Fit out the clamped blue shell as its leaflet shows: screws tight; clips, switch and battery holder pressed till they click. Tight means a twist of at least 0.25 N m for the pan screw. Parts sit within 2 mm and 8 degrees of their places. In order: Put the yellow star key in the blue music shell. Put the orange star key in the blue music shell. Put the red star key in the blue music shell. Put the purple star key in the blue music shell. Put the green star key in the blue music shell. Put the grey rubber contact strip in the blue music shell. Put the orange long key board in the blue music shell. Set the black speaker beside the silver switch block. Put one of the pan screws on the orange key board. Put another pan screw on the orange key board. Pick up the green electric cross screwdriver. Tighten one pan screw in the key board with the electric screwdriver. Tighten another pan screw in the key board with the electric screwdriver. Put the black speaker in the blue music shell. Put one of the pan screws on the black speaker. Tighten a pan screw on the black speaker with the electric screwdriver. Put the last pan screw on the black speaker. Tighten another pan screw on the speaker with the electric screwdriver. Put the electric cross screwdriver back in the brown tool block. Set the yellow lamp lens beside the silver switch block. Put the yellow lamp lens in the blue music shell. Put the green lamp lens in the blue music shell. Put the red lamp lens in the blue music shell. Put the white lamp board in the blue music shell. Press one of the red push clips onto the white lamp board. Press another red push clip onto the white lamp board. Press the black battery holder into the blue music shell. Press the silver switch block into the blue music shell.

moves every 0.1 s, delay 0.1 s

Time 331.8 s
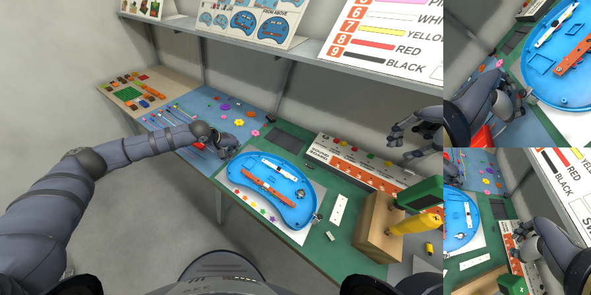C549 R603568305500600500491500600019t515529624i524564625m506563625r490540566l479539560e636561219 L507631350505600503417506445010t518471606i518435607m506457574r490460566l479461559e411583304 E500549

hold
L500501500500504500500
L501502500500508500500
L501502501500510500500
L501502501500510500500
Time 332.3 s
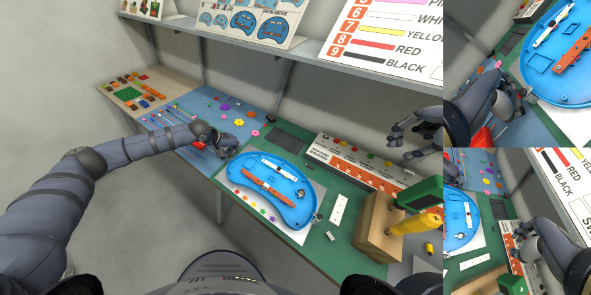C549 R603568305500600500491500600019t515529624i524564625m506563625r490540566l479539560e636561219 L508632350506600503414506450010t518471606i518435607m506457574r490460566l479461559e411582304 E500549

L500503501500507500500
L500506501
L500506500
L500505500
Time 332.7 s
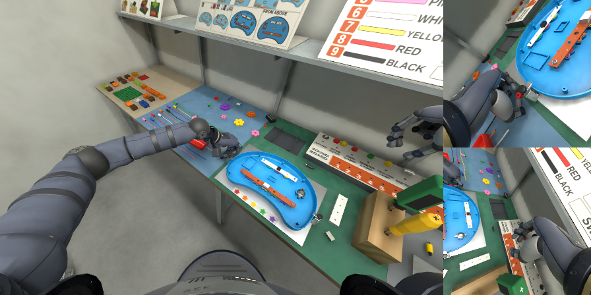C549 R603568305500600500491500600019t515529624i524564625m506563625r490540566l479539560e636561219 L508633351506600503409506459010t518471606i518435607m506457574r490460566l479461559e412582304 E500549

L499503500
hold
hold
hold
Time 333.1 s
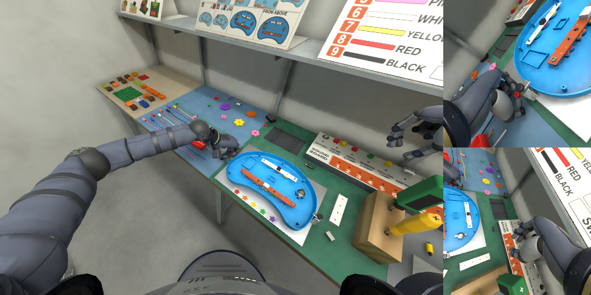C549 R603568305500600500491500600019t515529624i524564625m506563625r490540566l479539560e636561219 L508635351506600503409506458010t518471606i518435607m506457574r490460566l479461559e412583304 E500549

hold
L500500499
L499500499
L499500499
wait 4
Lt499495500i500505500
hold
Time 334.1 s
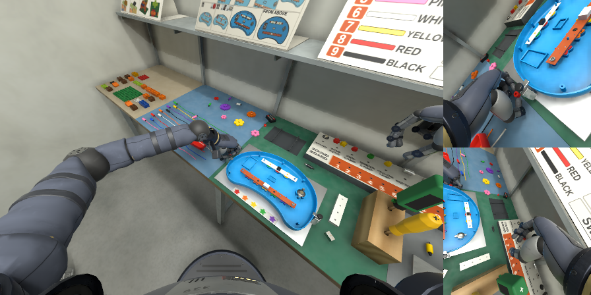C549 R603568305500600500491500600019t515529624i524564625m506563625r490540566l479539560e636561219 L508635350506600503409506458010t518471606i518435607m506457574r490460566l479461559e412583304 E500549

Lt500496500
Lt500498500i500504500
hold
Lt500498500
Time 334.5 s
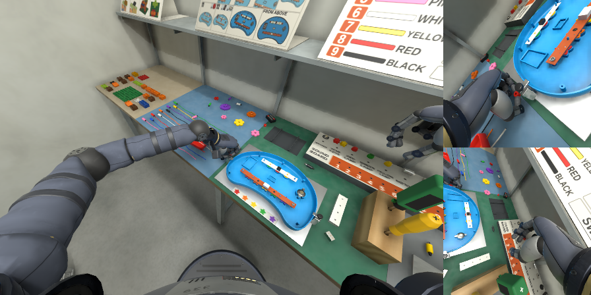C549 R603568305500600500491500600019t515529624i524564625m506563625r490540566l479539560e636561219 L508635350506600503409506458003t517467606i518440608m506457574r490460566l479461559e412583304 E500549

Lt500501499i500501499
Lt501499498i501502498m500500497r500500497l500500498
Ll500500497
Lt501497499i501503499m500500497r500500497
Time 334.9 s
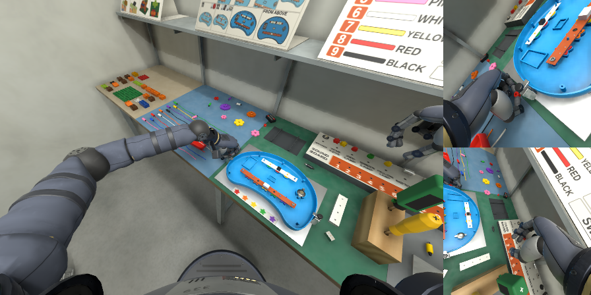C549 R603568305500600500491500600019t515529624i524564625m506563625r490540566l479539560e636561219 L508635351506600503409506458003t517467606i518441607m506457573r490460566l479461559e412583304 E500549

Lt500498500i500503500m500500497r500500497l501500497
L500498500m500500497r500500497
L500496500m500500497l500499498
L500494500t500497499i500503499r500499498
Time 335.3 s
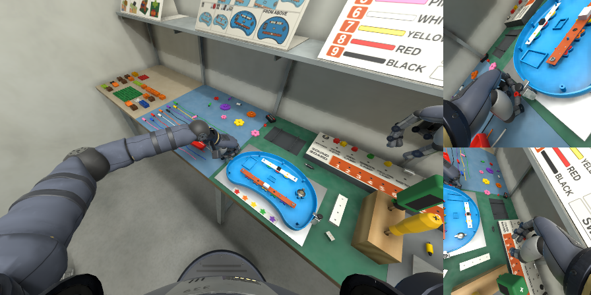C549 R603568305500600500491500600019t515529624i524564625m506563625r490540566l479539560e636561219 L508634351506600503409506458002t518466606i518442608m506457569r490460561l479461555e412583304 E500549

L500495500m500499498l500499499
L500495500
L500496499
hold
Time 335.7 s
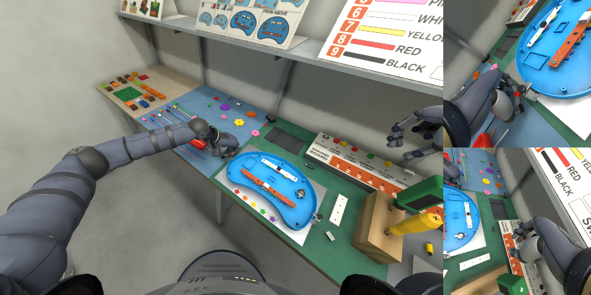C549 R603568305500600500491500600019t515529624i524564625m506563625r490540566l479539560e636561219 L508632351506600503409506458002t518466606i518442608m506456566r490459560l479460554e412582304 E500549

hold
hold
L500493500e499493502
L500486501500499500500
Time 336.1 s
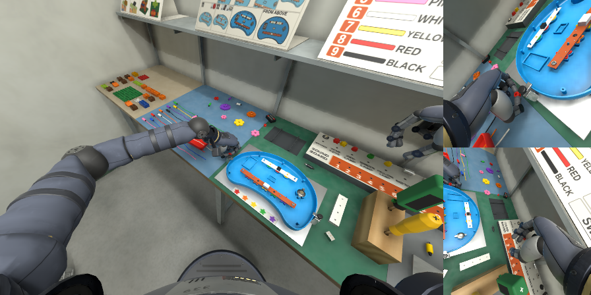C549 R603568305500600500491500600019t515529624i524564625m506563625r490540566l479539560e636561219 L508632350506600502409506458002t518466606i518442608m506456566r490459560l479460554e412582304 E500549

L504478507500497500500
L511474512500495500500
L520471515500494501500
L528474513500493501500
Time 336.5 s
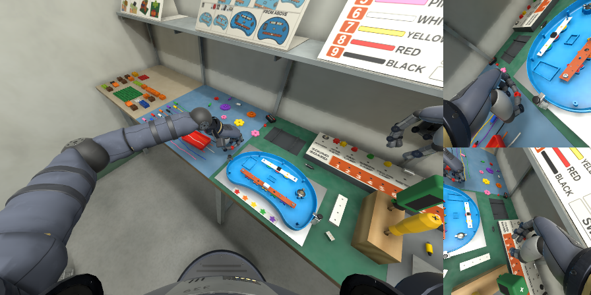C549 R603568305500600500491500600019t515529624i524564625m506563625r490540566l479539560e636561219 L512621355505600503412506453002t518466606i518442608m506456566r490459560l479460554e416576308 E500549

L535484500500493500500
L539495485500493500500
L538503475500495500500
L535506472e524503503
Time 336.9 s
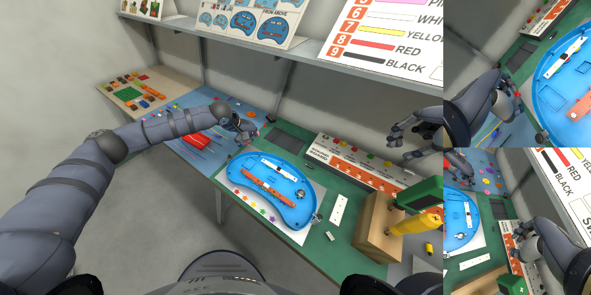C549 R603568305500600500491500600019t515529624i524564625m506563625r490540566l479539560e636561219 L526617352505600503417505445002t518466606i518442608m506456566r490459560l479460554e426574311 E500549

L531509473501499500500i501504498r499499499e522504502
L527509477
L520511483
L513510489
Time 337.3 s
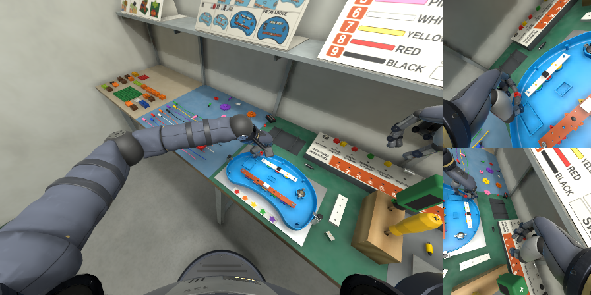C549 R603568305500600500491500600019t515529624i524564625m506563625r490540566l479539560e636561219 L539621341505600504417506444002t518466606i519442608m506456566r490459559l479460554e437577312 E500549

L506508494
L502506498
L500503500
hold
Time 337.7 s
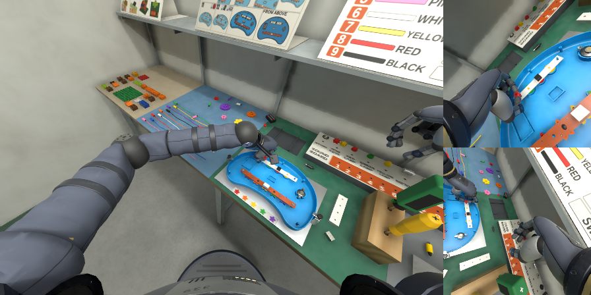C549 R603568305500600500491500600019t515529624i524564625m506563625r490540566l479539560e636561219 L541624339505600504417506444002t518466606i519442608m506456566r490459559l479460554e439579311 E500549

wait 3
L500501501
L501502501499500500500
L501502501
hold
